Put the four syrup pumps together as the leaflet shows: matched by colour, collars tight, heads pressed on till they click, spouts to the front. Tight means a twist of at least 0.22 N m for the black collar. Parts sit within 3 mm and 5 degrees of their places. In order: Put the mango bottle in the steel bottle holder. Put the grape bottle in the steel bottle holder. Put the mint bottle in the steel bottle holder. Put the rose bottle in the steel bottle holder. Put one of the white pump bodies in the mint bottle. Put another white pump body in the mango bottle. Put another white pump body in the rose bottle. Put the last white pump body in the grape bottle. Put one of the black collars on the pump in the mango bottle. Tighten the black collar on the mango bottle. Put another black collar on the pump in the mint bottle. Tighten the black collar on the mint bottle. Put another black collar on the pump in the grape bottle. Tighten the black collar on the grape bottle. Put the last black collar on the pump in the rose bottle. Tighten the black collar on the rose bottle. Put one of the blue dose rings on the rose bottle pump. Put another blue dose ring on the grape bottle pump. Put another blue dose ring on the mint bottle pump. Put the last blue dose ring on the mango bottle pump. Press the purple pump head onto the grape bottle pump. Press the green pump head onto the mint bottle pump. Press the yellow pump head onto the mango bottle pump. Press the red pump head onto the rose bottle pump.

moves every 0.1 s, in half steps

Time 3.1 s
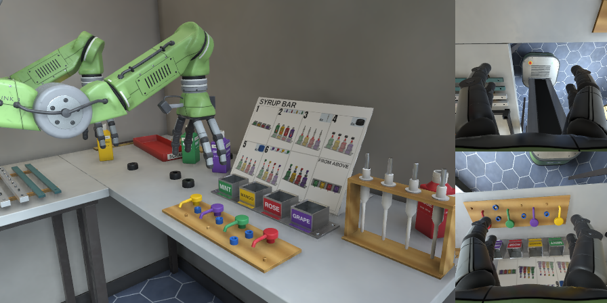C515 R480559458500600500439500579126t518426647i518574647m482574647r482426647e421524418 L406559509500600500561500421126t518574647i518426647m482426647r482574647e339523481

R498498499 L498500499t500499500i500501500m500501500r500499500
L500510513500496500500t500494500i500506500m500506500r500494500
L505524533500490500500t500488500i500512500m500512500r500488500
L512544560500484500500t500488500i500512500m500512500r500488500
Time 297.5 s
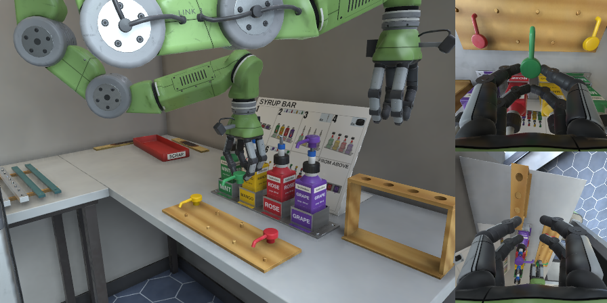C515 R574530416500600500435500424029t518478647i518522647m482523647r482478647e504488391 L509573466501600500437501577026t518520646i518478647m482494641r482505641e433521460

L498404572t500481493i500528489m500509497r500491496
L498406577t500482493i500526489m500507497r500492496
L499416583t500484494i500524491m500505498r500494497
L501426590t500486495i500522493m500503499r500497499
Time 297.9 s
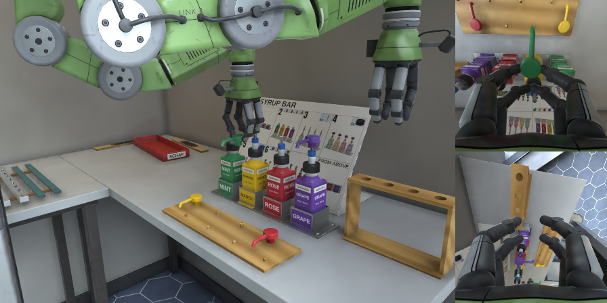C515 R574530416500600500435500424029t518478647i518522647m482523647r482478647e503488391 L509551484501600500437501577026t518521647i518478647m482494642r482505642e438512466

L504442599t500487495i500520493m500502499r500498499
L506458600t500487496i500519494m500501500r500499500
L507478583t500488496i500519494m500500499
L505490562i500518494m500500499r500499500
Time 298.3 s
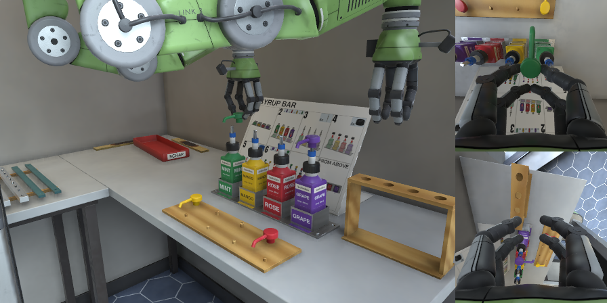C515 R574530416500600500435500424029t518478647i518522647m482523647r482478647e503488391 L511541505500600499437500577027t518521647i518478647m482493642r482506642e444503475

L500502535t500489496m500499500r500500499
L498506514i499517495
L498508501i499517494
L496504499501502498500t500487495i499519493m500502499r500498499
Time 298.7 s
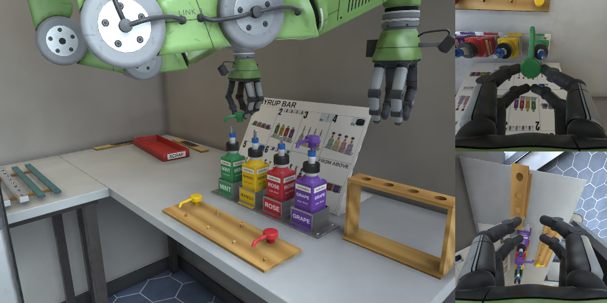C515 R574530416500600500435500424029t518478647i518522647m482523647r482478647e503488390 L512542510500600500437500577027t518521647i518477647m482492642r482507642e445503477

Li499521492m500504498r500497499e499482498
Re504502501 Lt500486495i499521492e498482499
Li499522492m500504499r500496499
Lt500485495i499523492m500505499
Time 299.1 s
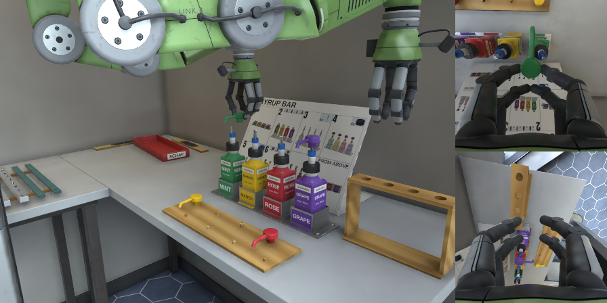C515 R574530416500600500435500424029t518478647i518522647m482523647r482478647e503488391 L512543509500600500437500578027t518521647i518478647m482493642r482506642e444501477

L496500501i499522492
L483500509500498500500i499521492m500504498
L470504516500496500500t500486495i499520493m500502499r500498499
L468508516500496500500t500487495i499519493m500501499r500499499
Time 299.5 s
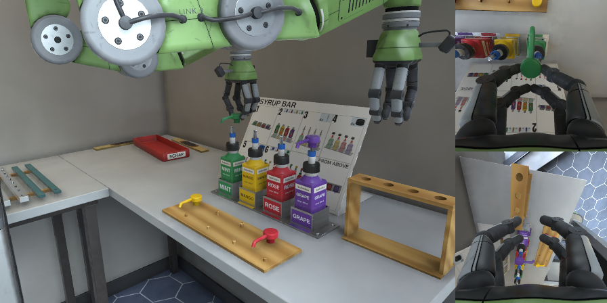C515 R574530416500600500435500424029t518478647i518522647m482523647r482478647e503488391 L509544511500600500436500577027t518521647i518478647m482493642r482506642e442502477

L478512512t500488496i499518494m500500499
L488514507i499518494r500499500
L496516501i499518494m500501500
L499516498t500487495i499520493m500503499r500497499
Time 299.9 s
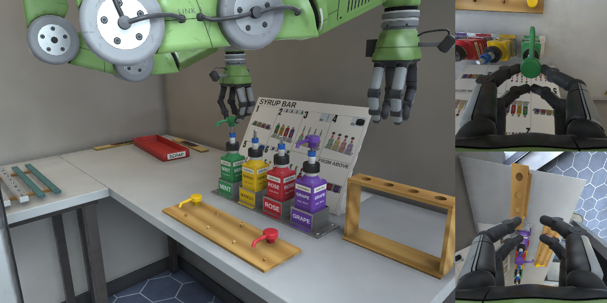C515 R574530416500600500435500424029t518478647i518522647m482523647r482478647e503488391 L506546513500600500435500576027t518521647i518478647m482492642r482506642e440504477

L499516498t500486495i499520493
L496518499i499520493
L496520499i498520493
Li498521493m500504499
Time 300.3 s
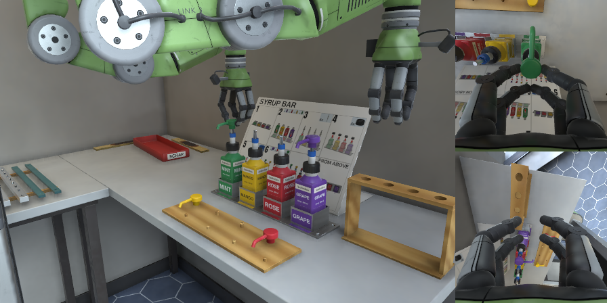C515 R574530416500600500435500424029t518478647i518522647m482523647r482478647e504488391 L506549513500600500435500576027t518521647i518478647m482492642r482506642e440506478

Lt500485495i498521492r500496498
L497510497i498521492m500504498
Li498521493
Lt500489497i499516496m500503499r500497499
L496508499t500496499i500506499m500501500r500499500
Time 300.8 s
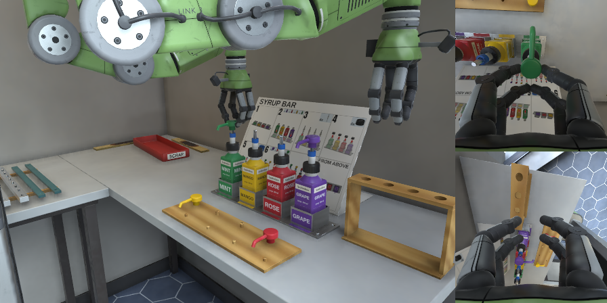C515 R574530416500600500435500424029t518478647i518522647m482523647r482478647e504488391 L506549513500600500435500576027t518521647i518478646m482493642r482506642e440506477

L496506499t500501500i500499500m500499500r500501500
L497504497t500501500i500499500m500499500r500501500
L497502497t500502500i500498500m500498500r500502500
L496496499t500502500i500498500m500497500r500503500
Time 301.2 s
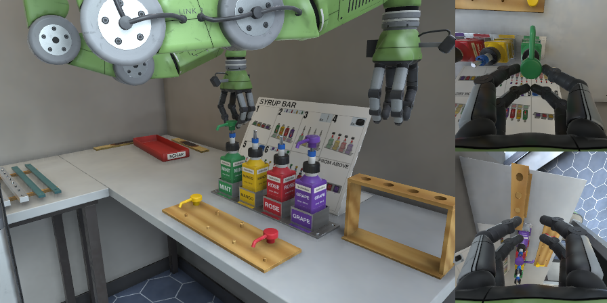C515 R574530416500600500435500424029t518478647i518522647m482523647r482478647e504488391 L506550513500600500435500576031t518523647i518476647m482491642r482507642e440506477

L496494499t500505499i500495499m500491501r500509501
Lt500508500i500492500m500483503r500518503
L498496499t500506500i500495500m500483504r500518504
Lt500502500i500498500m500487503r500514503
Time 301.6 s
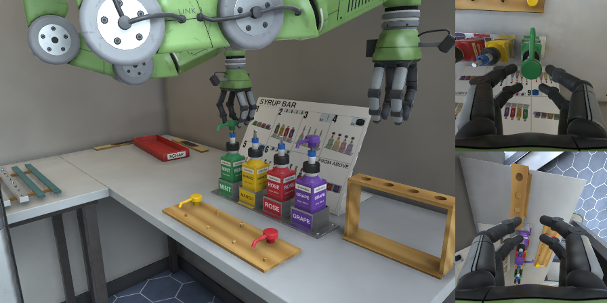C515 R574530416500600500435500424029t518478647i518522647m482523647r482478647e503488391 L506549513500600500436500576045t518531647i518469647m482475646r482524646e440506477

Lr500508501
L498496499
L498476499m500498500r500502500
L495458496
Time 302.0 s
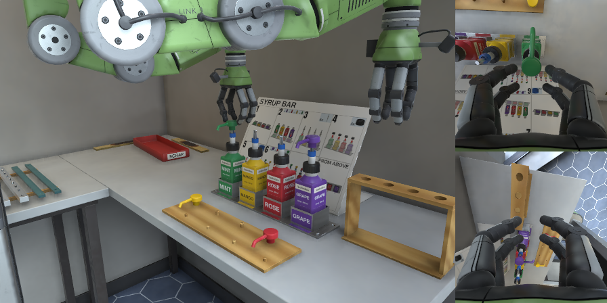C515 R574530416500600500435500424029t518478647i518522647m482523647r482478647e503488391 L506546513500600500435500576044t518530647i518470646m482471646r482529646e440505477

L478460483
L460476467
L439506451
L424534438
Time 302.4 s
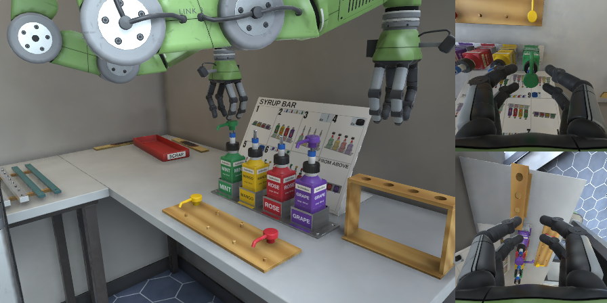C515 R574530416500600500435500424029t518478647i518522647m482523647r482478647e503488391 L497544505501600500435500576044t518530647i518470646m482470646r482529646e433504473

L422558433499498502500
L429576435
L442594448
L459604463
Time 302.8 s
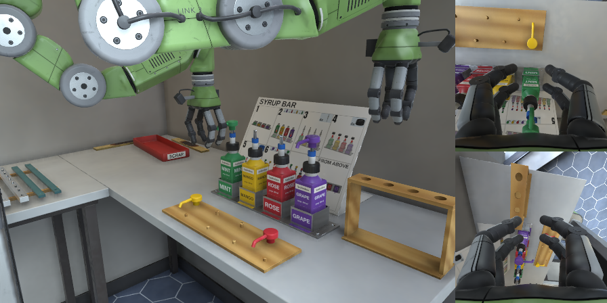C515 R574530416500600500435500424029t518478647i518522647m482523647r482478647e504488391 L483561493500600500435500576044t518530647i518470646m482470646r482529646e416516463

L473612478
L483612487
L492592493
L495568496
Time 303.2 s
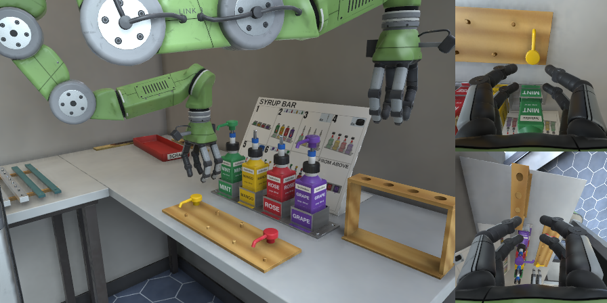C515 R574530416500600500435500424029t518478647i518522647m482523647r482478647e504488391 L480583490499600500435500576044t518530647i518470646m482470646r482529646e410525460

L496544499
L498526499
L498512499
L498504501
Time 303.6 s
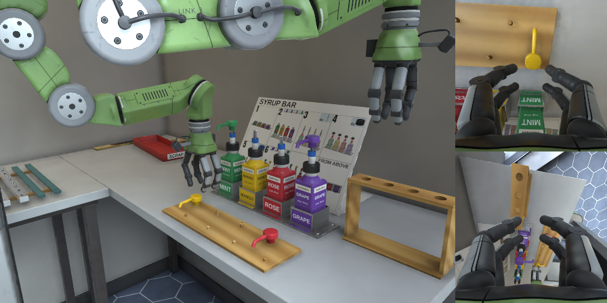C515 R574530416500600500435500424029t518478647i518522647m482523647r482478647e504488391 L480589490500600500435500576044t518530647i518470646m482470646r482529646e409527460

hold
L498500499
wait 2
L494516500500502500500
L491532502500504500500
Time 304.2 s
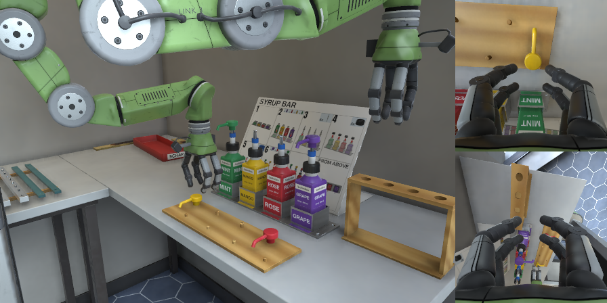C515 R574530416500600500435500424029t518478647i518522647m482523647r482478647e504488391 L480590490500600500435500576044t518530647i518470646m482470646r482529646e409527460

L495536503
L498532501
L498520501
hold
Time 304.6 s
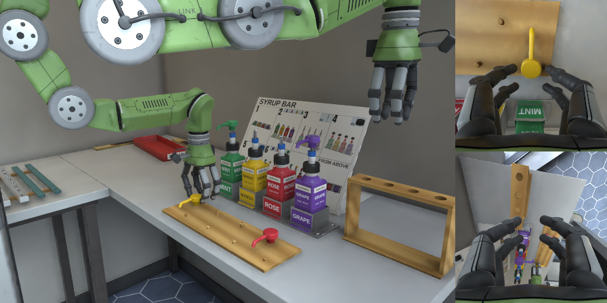C515 R574530416500600500435500424029t518478647i518522647m482523647r482478647e504488391 L479597491499600500436500577044t518530647i518470646m482470646r482529646e409528460

hold
hold
Lt500494500i500505500m500505500r500495500
L498500499t500489500i500511500m500511500r500490500
L498502499t500489500i500512500m500512500r500489500
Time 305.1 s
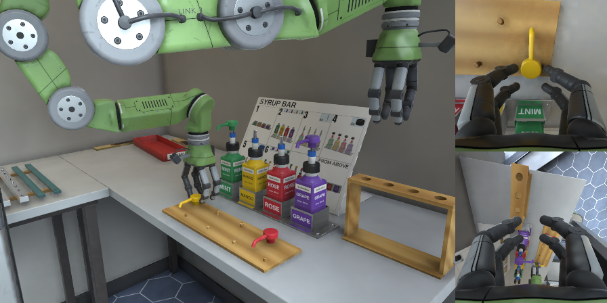C515 R574530416500600500435500424029t518478647i518522647m482523647r482478647e504488391 L479597491500600500436500577035t518525647i518473646m482474646r482526646e408528460

Lt500497499i500505499m500505499r500495499
L498502499t500488495i500517494m500516494r500484494
L498500499t500478490i500532485m500528486r500472486
L501484498t500471486i500539479m500534481r500466481
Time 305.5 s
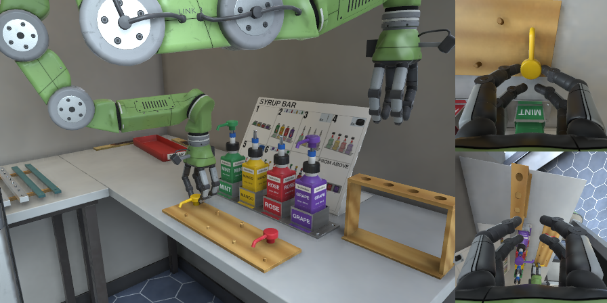C515 R574530416500600500435500424029t518478647i518522647m482523647r482478647e504488391 L479597491500600500436500577027t518521646i518478646m482492642r482508641e409528460

L502464494m500523487r500477487
L511444476t500470486i500540479m500521488r500479488
L523428459r500479489
L538410455500502500500t500472487i500539480r500480489
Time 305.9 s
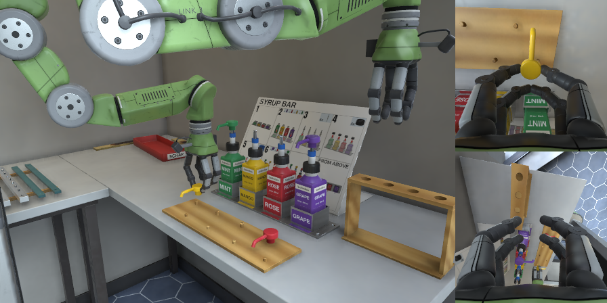C515 R574530416500600500435500424029t518478647i518522647m482523647r482478647e504488391 L482586486500600500436500577026t518520646i518478646m482495640r482505640e409527459

L551398463t500473488i500538481m500519489r500481490
L559394484t500474489i500537482m500518490r500482490
L565394507t500475489i500535483m500517491r500484491
L568394524t500476490i500534484m500516492r500485492
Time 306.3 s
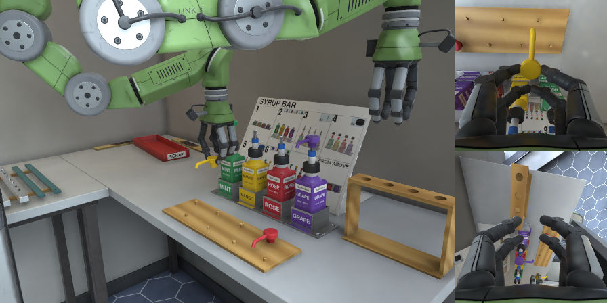C515 R574530416500600500435500424029t518478647i518522647m482523647r482478647e504488391 L492567482500600501437500578026t518520646i518478646m482495641r482505641e421520462

L571398535t500477490i500533485m500515492r500486493
L573412549t500478491i500532486m500514493r500487494
L575426557i500531486m500513493
L565448557r500488494
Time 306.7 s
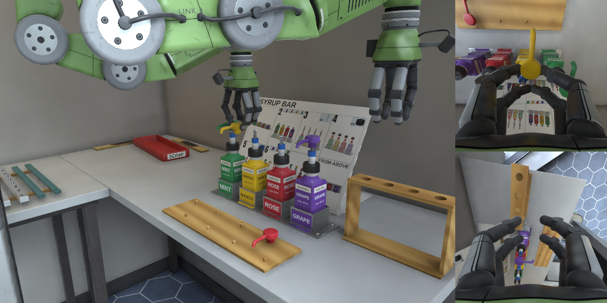C515 R574530416500600500435500424029t518478647i518522647m482523647r482478647e504488391 L511545492499600500437500578026t518520646i518478646m482494641r482505641e441506469

L550470548t501479492i500530487m500512494
L529492529r500489494
L511506514m500511494
L501510504t500480492i500529488r500490495
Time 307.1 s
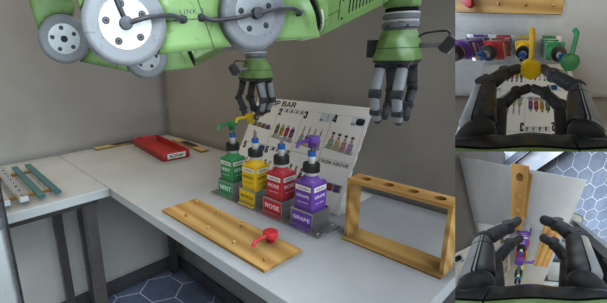C515 R574531416500600500435500424029t518478647i518522647m482523647r482478647e503488391 L519542499499600500437500578026t519520646i518478646m482494641r482505641e449502474

Lt500481492i500528489m500510495r500491495
L496502499i500527490m500509496r500491496
Lt500482493r500492496
Li500526489
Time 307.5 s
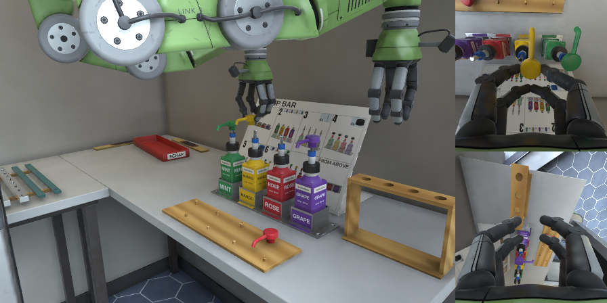C515 R574530416500600500435500424029t518478647i518522647m482523647r482478647e503488391 L519543499500600500437500578026t519520646i518478646m482494642r482506641e449503474

hold
L499500498i500525490m500508497r500493497
L503504482500496500500t500483493m500507496
L509508469500492500500
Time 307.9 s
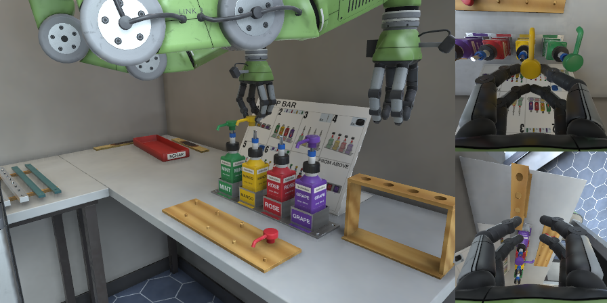C515 R574530416500600500435500424029t518478647i518522647m482523647r482478647e503488391 L519543499500600500437500577026t519520646i518478646m482494642r482506641e449503473

L507514477t499483494m500507496
L503516490501498498500
L499518498
L498518501
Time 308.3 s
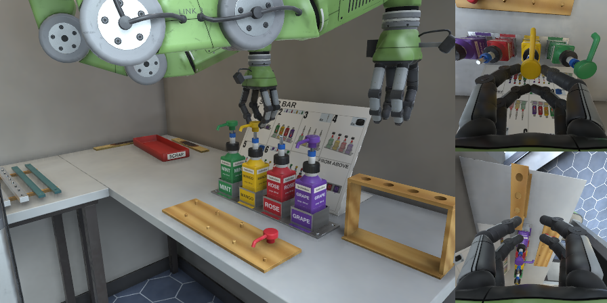C515 R574530416500600500435500424029t518478647i518522647m482523647r482478647e503488391 L521547494500600500434500575027t518521646i518478646m482494641r482506642e450506472

L496520501
L496522501
L496520501
hold
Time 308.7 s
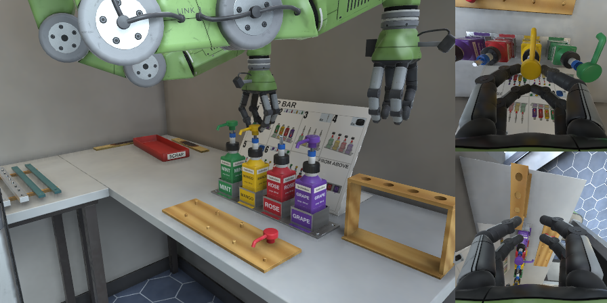C515 R574530415500600500435500424029t518478647i518522647m482523647r482478647e504488391 L521549494501600500434500575026t518521647i518478646m482494641r482506642e450507472

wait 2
L496510501t500487495i500519493m500506497r500495497
L496506501t500495498i500507498m500502499r500498499
L496504501t500501500i500499500m500499500r500501500
L496502501t500501500r500501500
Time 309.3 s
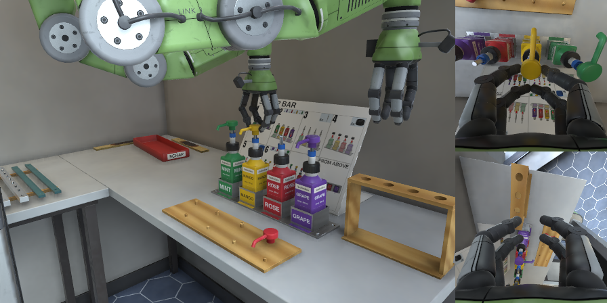C515 R574530416500600500435500424029t518478647i518522647m482523647r482478647e504488391 L521549495500600500434500575029t518522646i518477646m482493642r482506642e450507472

L496500501t500502500i500499500m500498500r500502500
L496496499t500502500i500498500m500498500r500502500
Lt500505500i500495500m500491501r500509501
Lt500508500i500491500m500483503r500517503
